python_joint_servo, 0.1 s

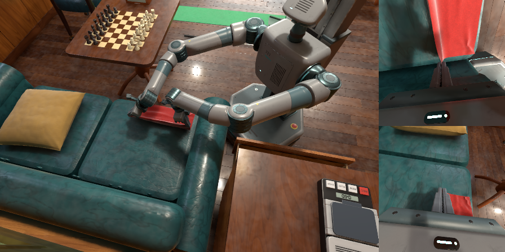R joints 81 27 -88 64 -137 82 88, 866 -343 532, 45 -46 -77, -71 -70 0, 2. L joints 94 -5 -106 66 105 -88 23, 609 -85 530, -15 14 -98, -71 -71 0, 2. Torso joints 317. Camera 885 471 1604, -22 -44 -87, -85 52 -5
right.servo_j([1.408, 0.466, -1.528, 1.124, -2.393, 1.429, 1.541])
right.gripper.move(0.002)
left.servo_j([1.644, -0.079, -1.844, 1.152, 1.838, -1.535, 0.403])
left.gripper.move(0.002)
torso.move(0.317)

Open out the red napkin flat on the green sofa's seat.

right.servo_j([1.371, 0.332, -1.536, 0.900, -2.414, 1.330, 1.509])
right.gripper.move(0.000)
left.servo_j([1.589, -0.052, -1.868, 1.079, 1.792, -1.510, 0.313])
left.gripper.move(0.005)
